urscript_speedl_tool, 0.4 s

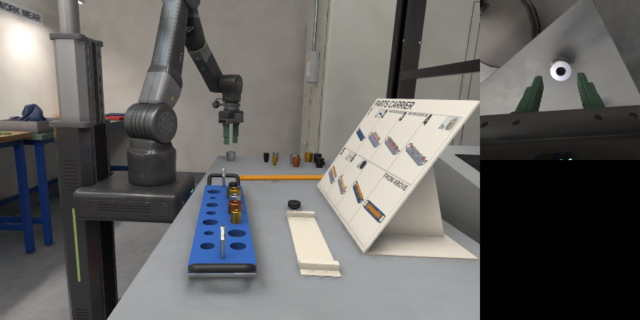R -33 181 1295, 0 100 -1, 57 1 82, 48. Base. Camera 264, 0 20 98, 100 -2 0

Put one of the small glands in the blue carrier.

speedl(in_tool([0.004, 0.005, 0.027, 0.00, 0.00, 0.00]), a=5)
rq_move(144)
set_base([0.000, 0.000, 0.000])
